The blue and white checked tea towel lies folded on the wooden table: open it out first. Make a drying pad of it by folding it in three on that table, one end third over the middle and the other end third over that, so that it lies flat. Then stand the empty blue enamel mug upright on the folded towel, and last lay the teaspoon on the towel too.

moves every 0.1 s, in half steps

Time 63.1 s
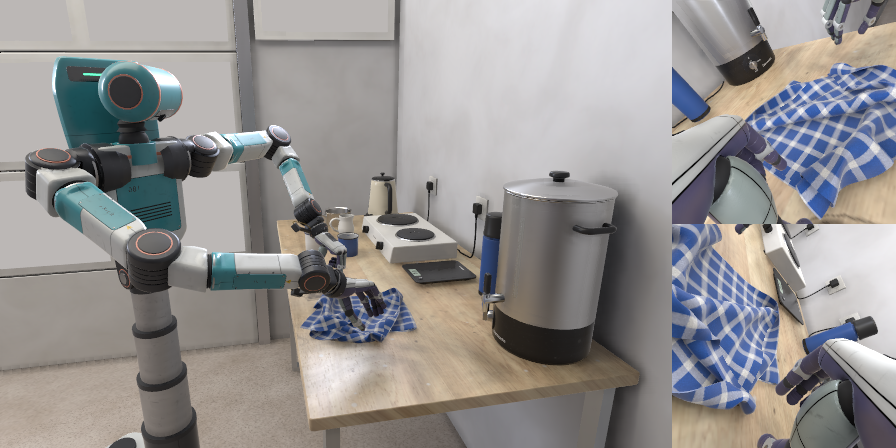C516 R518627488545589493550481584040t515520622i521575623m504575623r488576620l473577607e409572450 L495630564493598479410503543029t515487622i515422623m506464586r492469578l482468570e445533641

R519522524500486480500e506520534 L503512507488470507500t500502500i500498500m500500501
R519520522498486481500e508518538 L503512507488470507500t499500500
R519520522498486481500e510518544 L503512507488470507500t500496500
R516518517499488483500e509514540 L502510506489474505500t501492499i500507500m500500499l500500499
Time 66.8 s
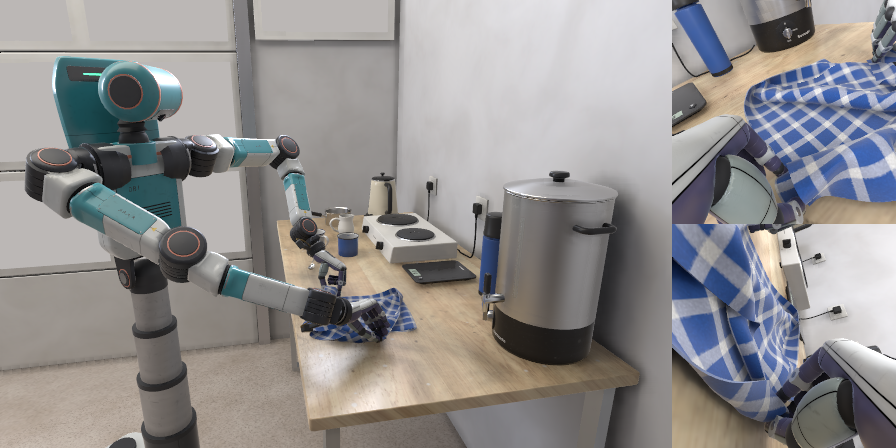C516 R524642494561579499534474590002t515538624i521558622m504551625r488548620l472554607e415577471 L496643561495594466401500515004t515467622i516434623m506464587r492469579l482467570e452541635

R497500499l500499500 Lt500495500
Ri500495499l500495499
Ri500495499 Lt499496500i499499500
Lt499496500
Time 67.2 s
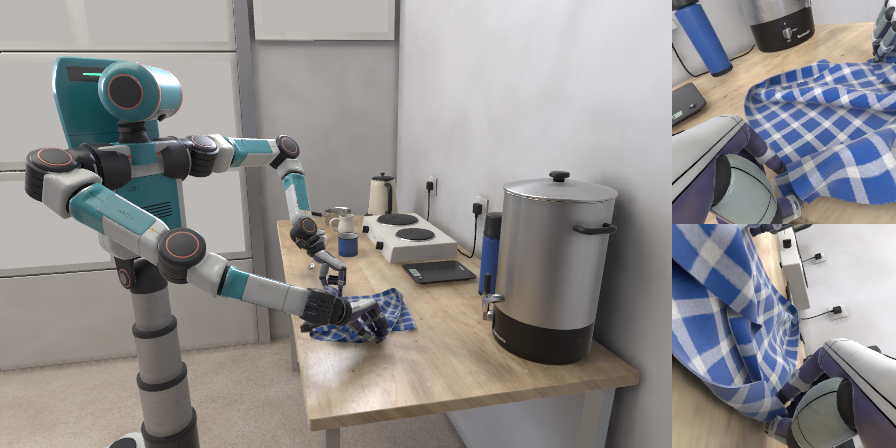C516 R524642494561579499534474590002t515537624i522556621m504551625r488548620l472550606e415578471 L496643561495594466401500515001t515463622i515429623m506464587r492469579l482467570e452541635

Ri500495498 Lt500496500
Lt500496500
Ri499496499 Lt500495500
Ri499504501 Lt500495499
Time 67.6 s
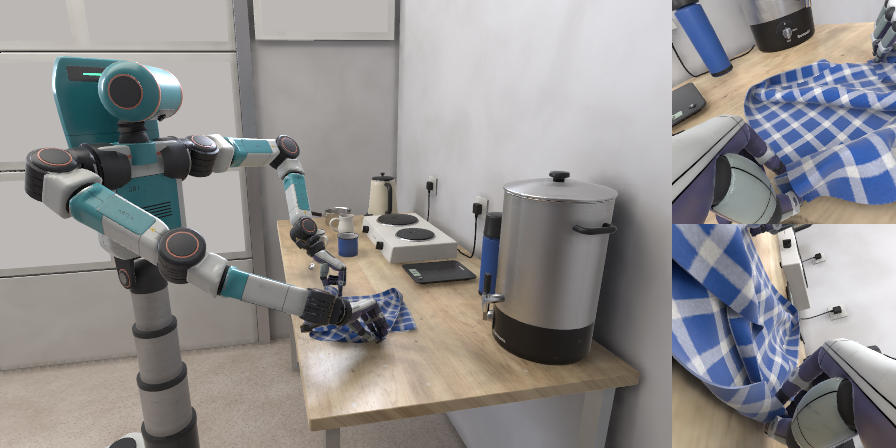C516 R524642494561579499534474590001t515537624i522556621m504551625r488548620l472549606e415578471 L496643561495594466401500515000t515460623i515429623m506463588r492469579l482467570e452541635

Lt500494499
Ri500499500 Lt500493499
Ri500495499
hold
Ri500495499 Lt500494497i501508499r500500499
Lt501481490i503521496m500502496r500501497l501501498
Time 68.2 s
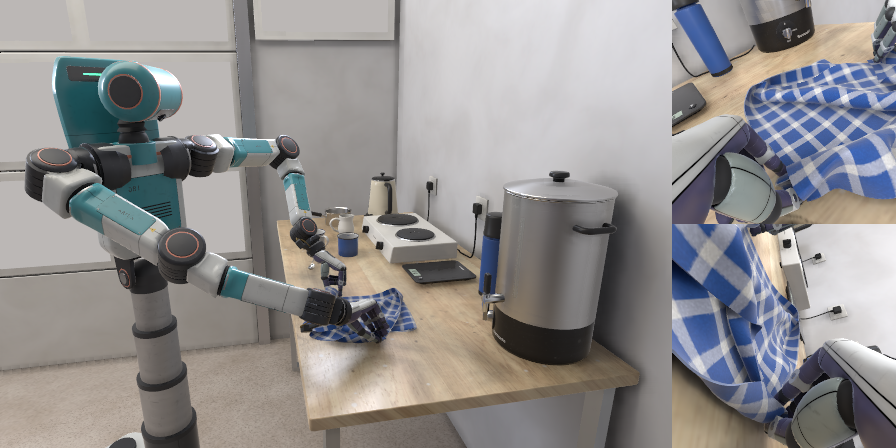C516 R524642494561579499534474590001t515537624i521556621m504550624r488548620l472549606e414578471 L496643561495594466401500515000t516459624i515431623m506462588r492469578l482467570e452541635

Ri500495498 Lt503470482i505532490r500501496l501501496
Lt504469480i506530488m500502496r500501496l502501496
Ri500496499 Lt503469481i505529487m500502496r500501496l502501496
Ri499504501 Lm500502496r500501496l501501496
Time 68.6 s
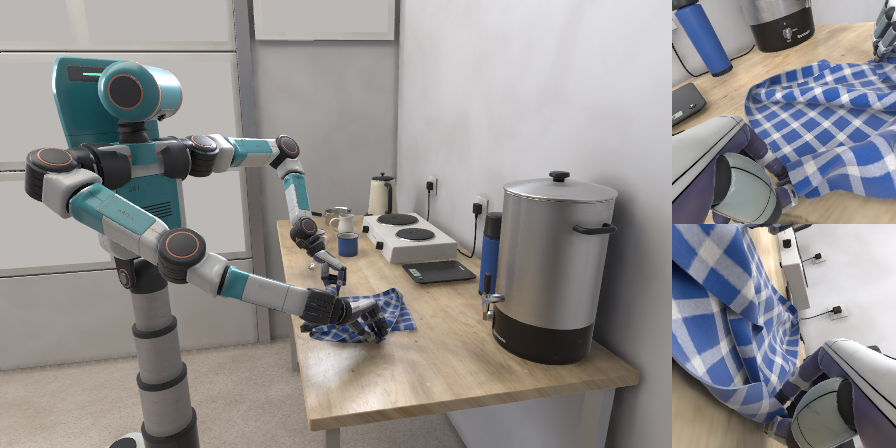C516 R524642494561579499534474590001t515537624i522556621m504550624r488548620l472549606e414578471 L496643561495594466401500515000t517454621i516440622m506462586r492470574l483469565e452541635

Li506529487m501502496r500501496l501501496
Ri499500500 Lm501502496r500501496l501501496
Ri500496499 Lr500501496l501500497
Lm500502496r500501496l500500497
Ri500496499 Lm500502496r500501496
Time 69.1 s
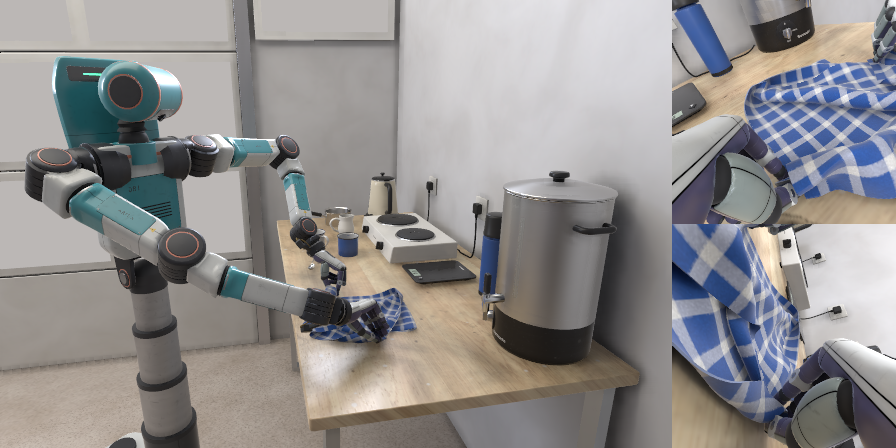C516 R524642494561579499534474590001t515537624i521557622m504550624r488548620l472549606e414578471 L496643561495594466401500515000t517454621i516440622m506462584r492472568l484470559e452541635

Ri500496499 Lr500500496l500499498
Ri500496499 Lm501502496
Ri500495499 Lr500500497
Lm500502496r500500497
hold
Ri500495498
Rt501516494i499494498m500494497 Lm501502496
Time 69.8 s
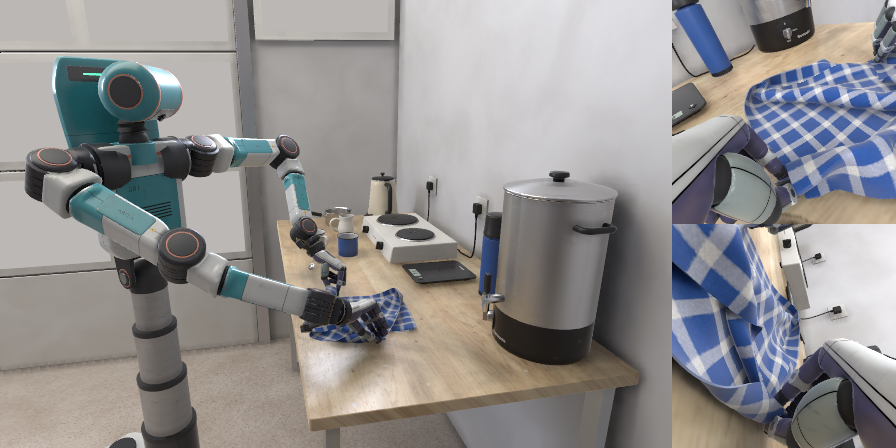C516 R524642494561579499534474590001t515537624i522555621m504550624r488548620l472549606e415578471 L496643561495594466401500515000t517453621i516440622m506463582r492472565l483469557e452541635

Rt503528487i499488496m501491495
Rt505538478i498481492m501487493 Lm501501496
hold
Lm500501496
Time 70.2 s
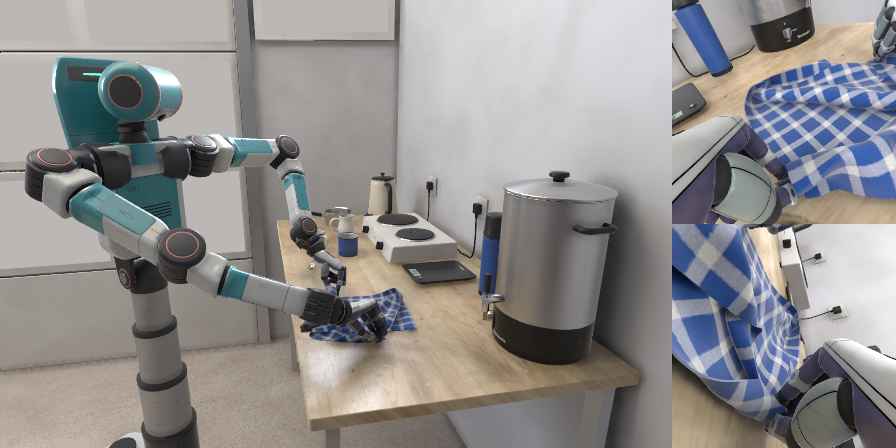C516 R524642494561579499534474590000t516539623i522555621m506551625r488548620l472549606e414578471 L496643561495594466401500515000t517453621i516440622m506463581r492472564l483469557e452541635

hold
Lm500501496
Rt505537478 Lm500501496
Lm501501496
Lm501501496
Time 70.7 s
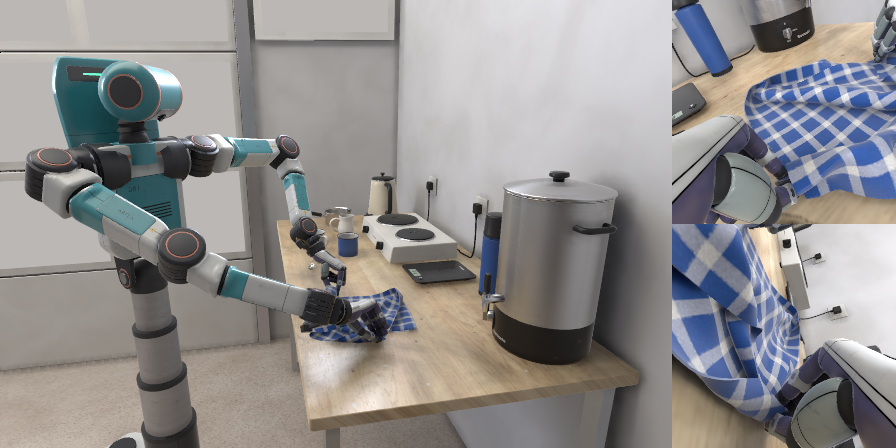C516 R524642494561579499534474590000t516539623i522555621m507551625r488548620l472549606e414578471 L496643561495594466401500515000t517453621i516440622m507463578r492472564l483469557e452541635

hold
Lm500501497
hold
Lm500501497
Lm500501497
Lm500502498
Lm500502498
hold
Lm501501497
hold
Lm500501497
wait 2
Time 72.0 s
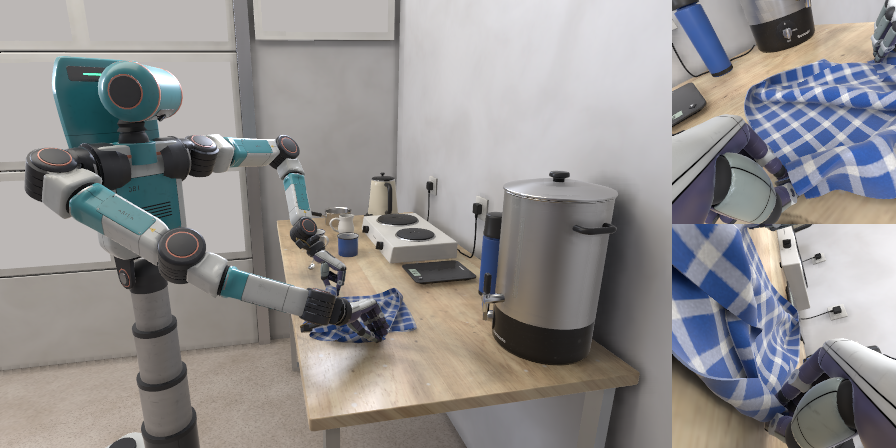C516 R524642494561579499534474590000t516539623i522555621m507551625r488548620l472549606e415578471 L496643561495594466401500515000t517453621i516440622m506466572r492472564l483469557e452541635

R498484494 L497488514m500501498
R493470490e482496438 L495476528
R486464489e483488431 L493472534m501501498
R485464491 L493472534
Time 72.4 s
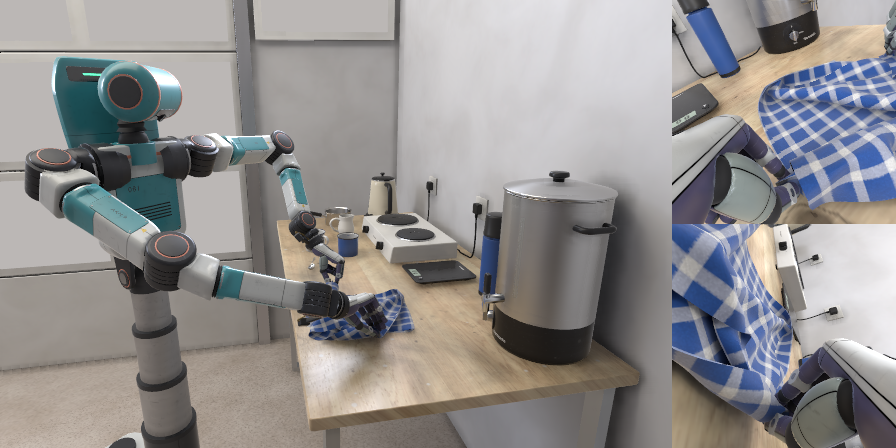C516 R522636493561579499534475590000t516539623i522555621m507551625r488548620l472549606e412577461 L495639567495594466401501515000t517453621i516440622m507466572r492472564l483469557e448538639

R489464490 L495472535
R491468489 L496476530
R494480492 L496484517
R497492497 L498494505
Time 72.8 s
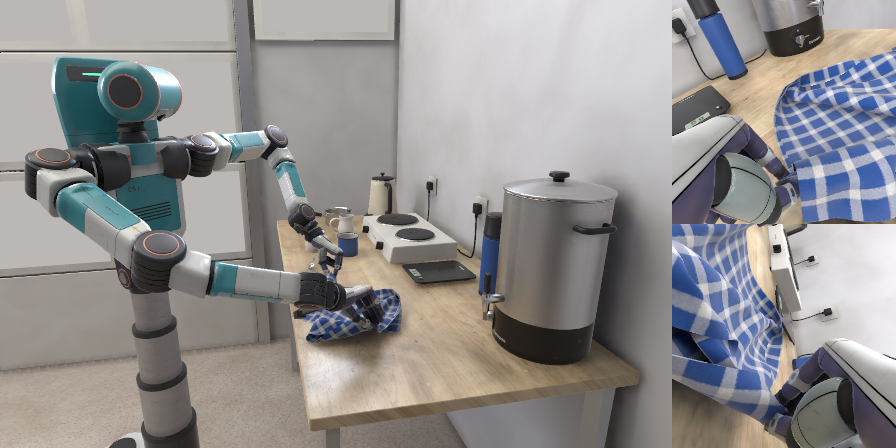C516 R520631491561579499534474590000t516539623i522555621m507551625r488548620l472549606e410574452 L494634572495594466401501515000t517453621i516440622m507466572r492472564l483469557e442533643

hold
hold
hold
hold
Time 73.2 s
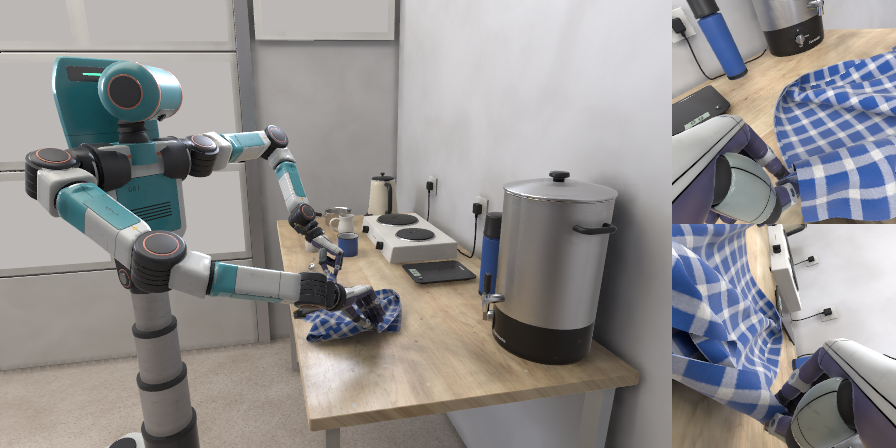C516 R520631490561579499534474590000t516539623i522555621m507551625r488548620l472549606e410573452 L494634572495594466401501515000t517453621i516440622m507466572r492472564l483469557e442533643

L497500503m500501498
hold
hold
hold
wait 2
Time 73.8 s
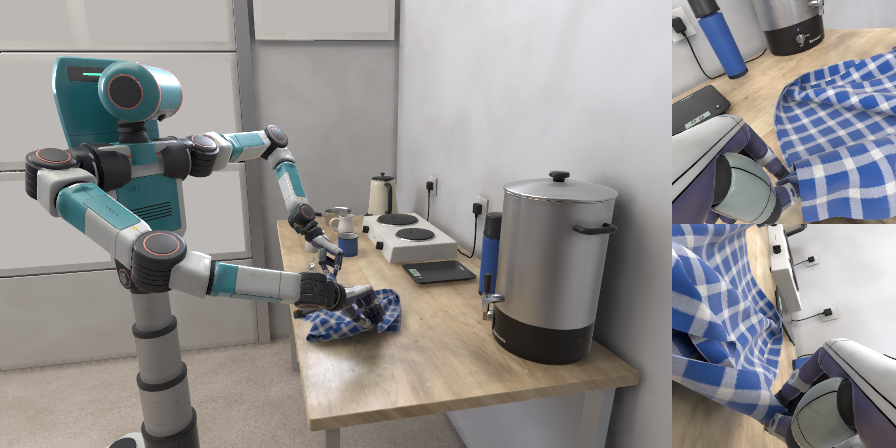C516 R521631491561579499534474590000t516539623i522555621m507551625r488548620l472549606e410574452 L494635572495594466401500515000t517453621i516440622m507466572r492472564l483469557e442533643

hold
L521484467508510499500
L542472431515520495500
L548470416517526495500
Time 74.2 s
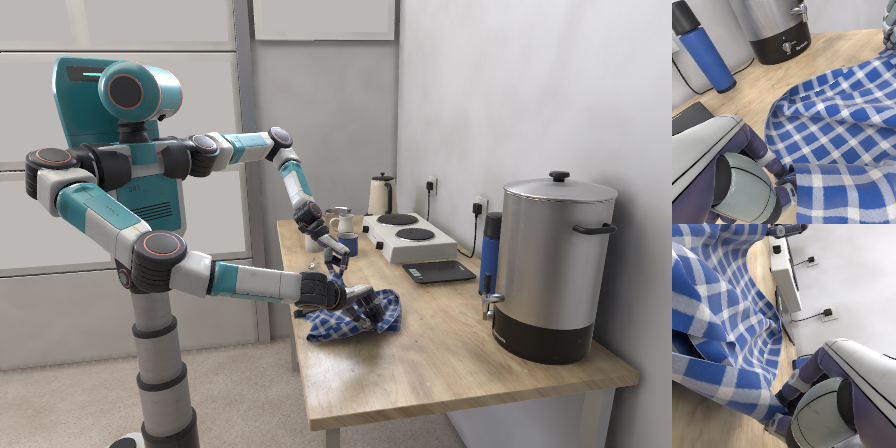C516 R521631491561579499534474590000t516539623i522555621m507551625r488548620l472549606e410573452 L500631563494596473403501525000t517453621i516440622m507466572r492472564l483469557e446534640

L547472417517526495500
L546478419517524495500
L547488417517524493500
R500500500 L548500416515522494500e558536438
